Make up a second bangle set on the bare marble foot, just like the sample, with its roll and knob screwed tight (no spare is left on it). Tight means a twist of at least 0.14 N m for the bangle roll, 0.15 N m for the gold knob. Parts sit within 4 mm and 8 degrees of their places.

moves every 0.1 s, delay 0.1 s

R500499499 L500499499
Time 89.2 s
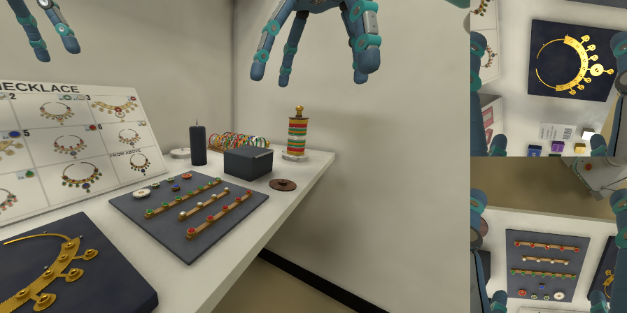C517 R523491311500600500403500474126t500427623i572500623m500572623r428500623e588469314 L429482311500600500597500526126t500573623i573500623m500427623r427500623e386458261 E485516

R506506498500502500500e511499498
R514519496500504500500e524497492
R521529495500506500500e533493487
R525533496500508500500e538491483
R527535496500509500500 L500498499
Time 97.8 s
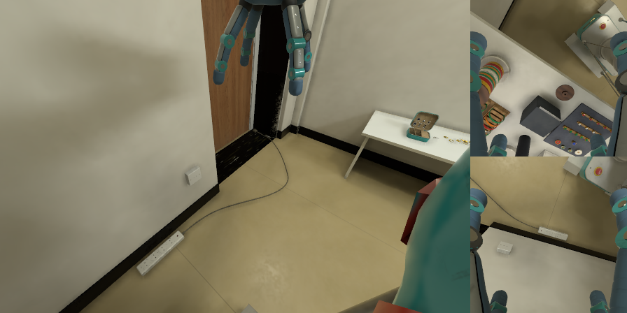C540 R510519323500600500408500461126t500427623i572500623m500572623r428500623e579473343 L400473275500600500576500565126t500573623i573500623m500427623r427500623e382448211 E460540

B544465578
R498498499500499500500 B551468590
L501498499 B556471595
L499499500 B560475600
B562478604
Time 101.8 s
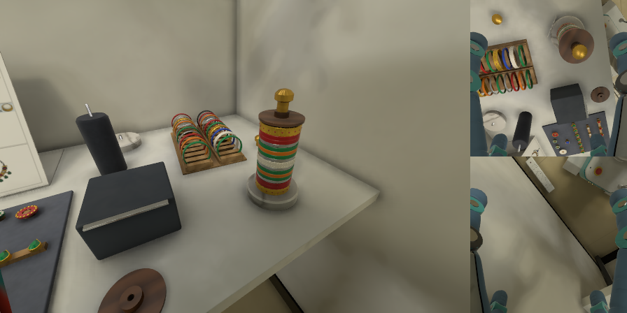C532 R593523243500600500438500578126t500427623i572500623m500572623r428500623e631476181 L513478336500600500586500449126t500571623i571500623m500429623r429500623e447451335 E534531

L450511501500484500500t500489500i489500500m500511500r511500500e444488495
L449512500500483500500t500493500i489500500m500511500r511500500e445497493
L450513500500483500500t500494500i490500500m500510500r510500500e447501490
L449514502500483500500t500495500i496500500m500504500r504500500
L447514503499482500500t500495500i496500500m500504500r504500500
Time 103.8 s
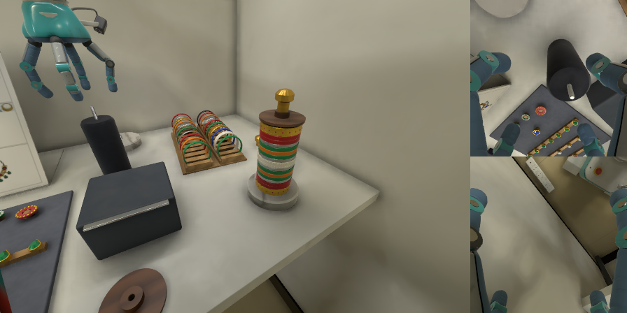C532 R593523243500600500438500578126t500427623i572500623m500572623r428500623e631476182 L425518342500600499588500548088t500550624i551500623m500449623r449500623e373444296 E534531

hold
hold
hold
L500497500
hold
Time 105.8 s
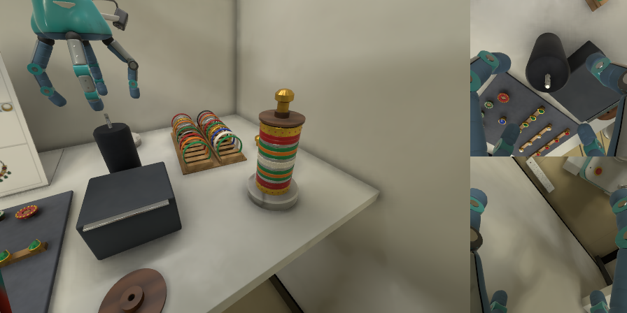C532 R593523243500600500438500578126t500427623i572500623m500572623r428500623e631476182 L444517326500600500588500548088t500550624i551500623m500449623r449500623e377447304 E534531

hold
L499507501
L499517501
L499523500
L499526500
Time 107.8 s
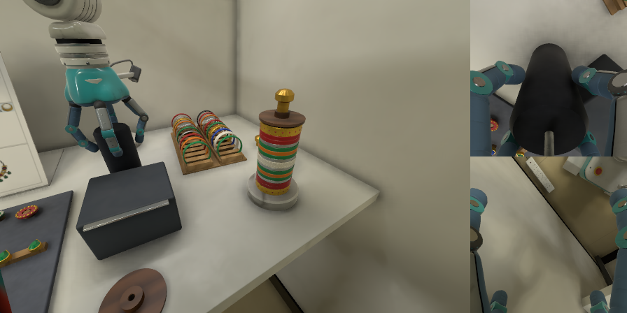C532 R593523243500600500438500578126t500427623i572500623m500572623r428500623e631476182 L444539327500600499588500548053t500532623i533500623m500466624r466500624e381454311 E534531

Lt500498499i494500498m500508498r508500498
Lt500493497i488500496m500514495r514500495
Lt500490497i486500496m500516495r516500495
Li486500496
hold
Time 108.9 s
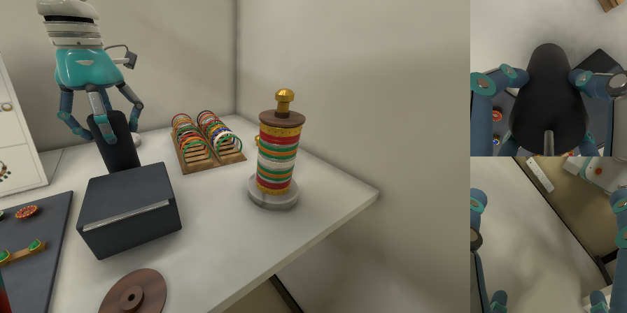C532 R593523242500600500438500578126t500427623i572500623m500572623r428500623e631476182 L444528326500600500588500548051t500532622i532500623m500467623r467500623e378448306 E534531

L488457518500503500500
L482471531500508500500
L478485540500513500500
L477493546500513500500
L477497549500512500500
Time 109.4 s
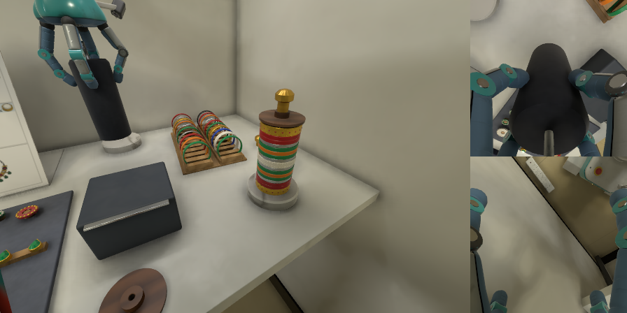C532 R593523243500600500438500578126t500427623i572500623m500572623r428500623e631476182 L435512341500600500594500535051t500532622i532500623m500467623r467500623e376446302 E534531

L476497549500512500500
L474500546501512500500
L480517533501509500500
L488533519501506501500
L496531508
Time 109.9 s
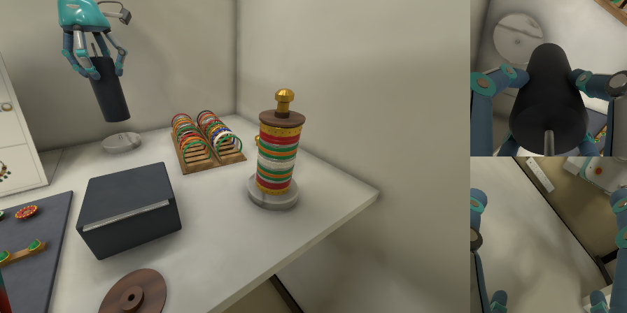C532 R593523243500600500438500578126t500427623i572500623m500572623r428500623e631476181 L424515363501600499599500517051t500532622i532500623m500467623r467500623e379449307 E534531

L500521501e503504505
L500509499e502499502
L500501499
hold
hold
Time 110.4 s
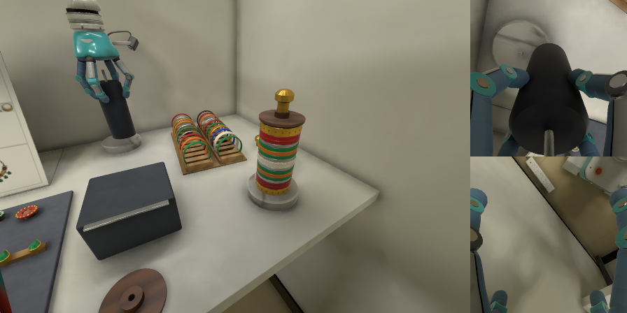C532 R593523243500600500438500578126t500427623i572500623m500572623r428500623e631476182 L423526366500600500599500515051t500532623i532500623m500467623r467500623e381452310 E534531

L491497507500500499500
L483497514
L480498517
L481500516
L487503510
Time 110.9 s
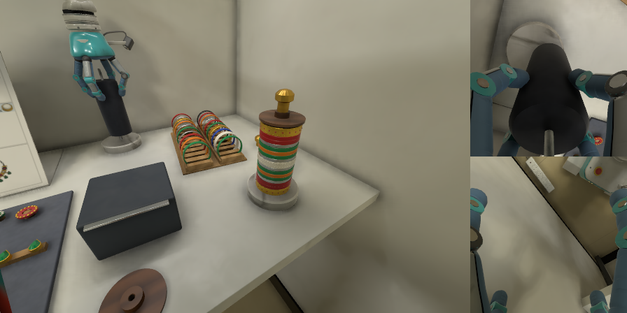C532 R593523242500600500438500578126t500427623i572500623m500572623r428500623e631476181 L416526372501600500599499515051t500532623i532500623m500467623r467500623e381453311 E534531

L494506504
L498504501
hold
hold
Li487501495m499514495r515501495
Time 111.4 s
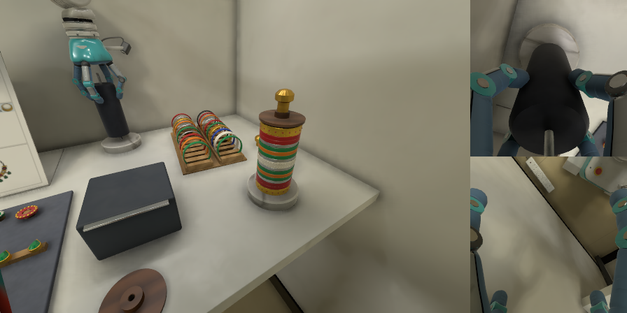C532 R593523242500600500438500578126t500427623i572500623m500572623r428500623e631476181 L414529374500600500599500515051t500532623i532500623m500467623r467500623e382454312 E534531

Li487501495m499514495r515501495
L501499499i487501496m499514496r515501496
L501500499i487501496m499514496r515501495
L501502499i487501496m499514496r515501495
L500503499i487501496m499514496r515501495
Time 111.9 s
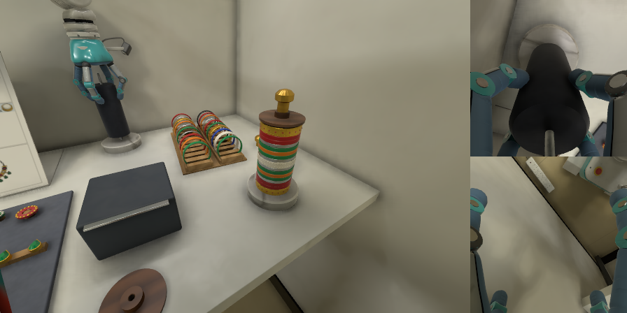C532 R593523242500600500438500578126t500427623i572500623m500572623r428500623e631476181 L414529374500600500599500515051t500532623i532500622m500467622r467500623e382454312 E534531

L500503499i487501496m499514496r515501495
L499503499i487501496m499514496r515501495
Li487501496m499514496r515501495
Li487501496m498514496r515501495
Li487501496m498514496r515501496
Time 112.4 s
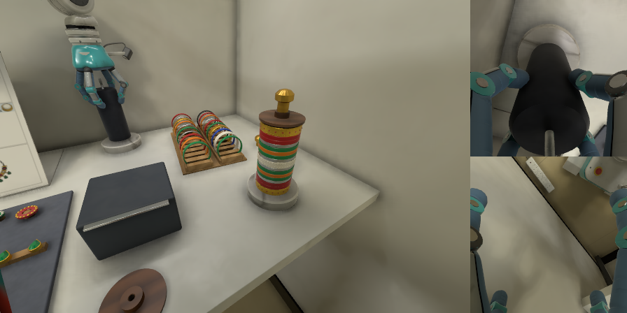C532 R593523242500600500438500578126t500427623i572500623m500572623r428500623e631476181 L414532373500600500599500515051t500532623i532500622m500467622r467500623e382455312 E534531

Li487501496m498514496r515501496
Lt500489496i484501495m498517495r518501494
L501499499t500485494i478501492m498523492r524501491
L501501499500504500500t500484494i477501491m498524491r524501490
L501501499500522500500i477501492m498524491r524501491
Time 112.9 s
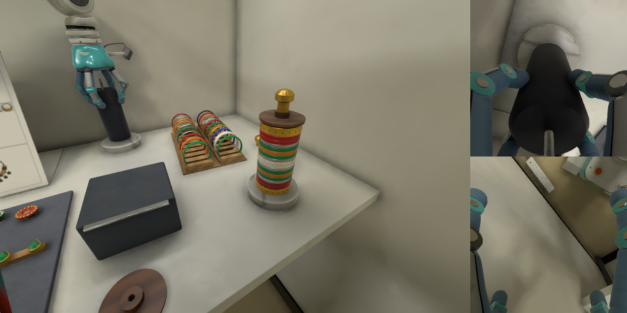C532 R593523243500600500438500578126t500427623i572500623m500572623r428500623e631476181 L414532374500600500599500514051t500531622i532500622m500467622r468500622e382455313 E534531

L501501499500542500500i477501492m498524491r524501491
L501501499500552500500i477501492m498524491r524501491
L501501499500554500500i477501492m498524491r524501491
L501501499500554500500i477501492m498524491r524501491
L501501499500554500500i478501492m498524491r524501491
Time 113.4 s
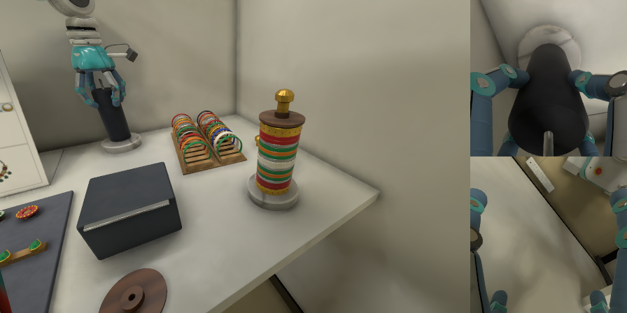C532 R593523243500600500438500578126t500427623i572500623m500572623r428500623e631476182 L414532374500600500584500445050t500531622i531500622m500467622r468500622e382455313 E534531

L501501499500554500500i478501492m498524491r524501491
L501501499500554500500i478501492m498524491r524501491
L501501499500554500500i478501492m498524491r524501491
L501501499500550501500i478501492m498524491r524501491e502499502
L501501499499532501500i478501492m498524491r524501491
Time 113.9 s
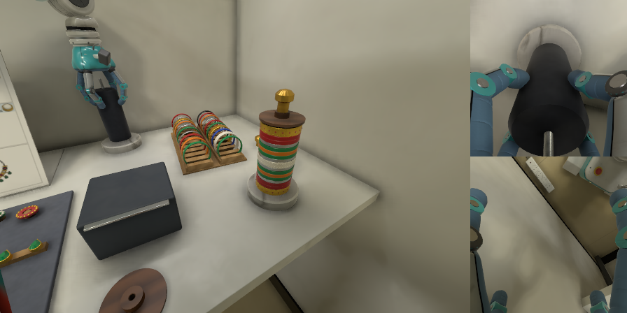C532 R593523243500600500438500578126t500427623i572500623m500572623r428500623e631476182 L414532373500600500498500400050t500531622i531500622m500467622r467500622e381456313 E534531

L501501499499512500500i478501492m498524491r524501491
Li478501492m498524491r524501491
Li478501492m498524491r524501491
Lt500488496i483501494m499518494r519501494
L501500499t500496499i494500499m500507499r507500499
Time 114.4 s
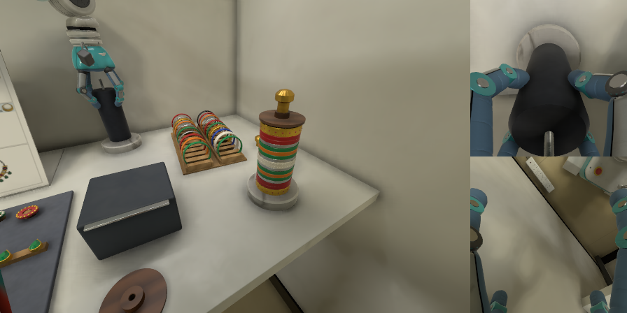C532 R593523243500600500438500578126t500427623i572500623m500572623r428500623e631476182 L414532373500600500470500404050t500531622i531500622m500468622r467500622e382455313 E534531

L501499499t500501500i501500500m500499500r499500500
L501497499t500502500i502500500m500498500r498500500
L500496499500497500500t500503500i503500500m500497500r498500500
L500496500500479500500t500504500i504500500m500496500r497500500
L500497500500459500500t500507500i508500500m500494500r493500500
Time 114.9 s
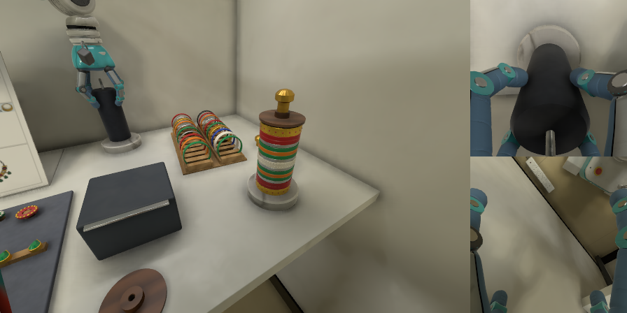C532 R593523242500600500438500578126t500427623i572500623m500572623r428500623e631476181 L414532373500600500476500403057t500535622i534500622m500464623r464500623e382455313 E534531

L500498500500451500500m500494500r494500500
L499498499500449500500t500504500r496500500
L499498499501449500500t500502501i503500501
L499498500501449500500
L499498500500449500500
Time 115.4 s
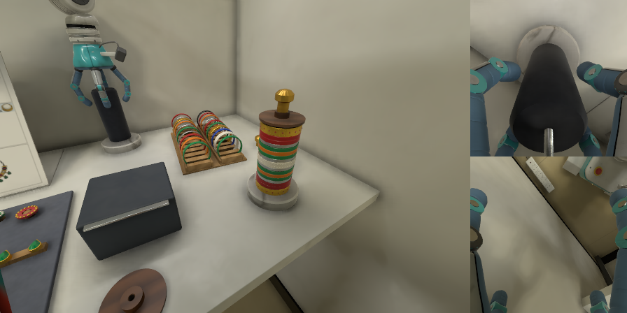C532 R593523243500600500438500578126t500427623i572500623m500572623r428500623e631476182 L414531373500600500564500423070t500542623i542500623m500458623r458500623e382455313 E534531

L499499499500449500500
L500499499500449500500
L500498500500449500500
L500499500500449500500
L500499499500453500500
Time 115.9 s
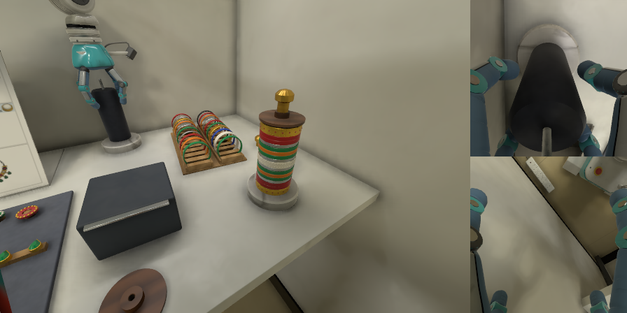C532 R593523243500600500438500578126t500427623i572500623m500572623r428500623e631476182 L414531374500600500600500499070t500542623i542500623m500458623r458500623e382455313 E534531

L500498499500471500500
hold
hold
hold
L499499500t500492500i491500500m500508501r508500501
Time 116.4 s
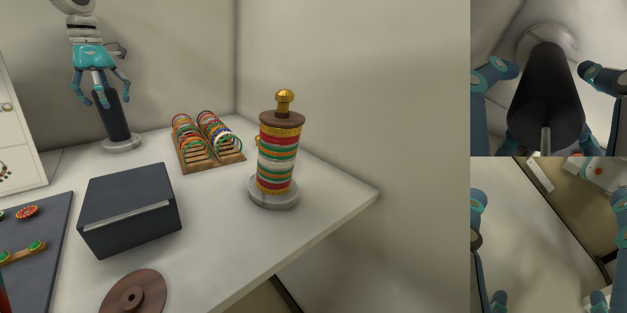C532 R593523243500600500438500578126t500427623i572500623m500572623r428500623e631476181 L414531373500600499590500543070t500542623i542500623m500458623r458500623e382455313 E534531

Lt500488500i488500500m500512501r512500501e502497501
L499500500t500488500i488500500m500512500r512500500
R500498500 Lt500497499i495500499m500504499r504500499
L500502499t500493497i488500496m500512496r511500496
L500504499500503500500t500486495i478500492m500522492r521500492
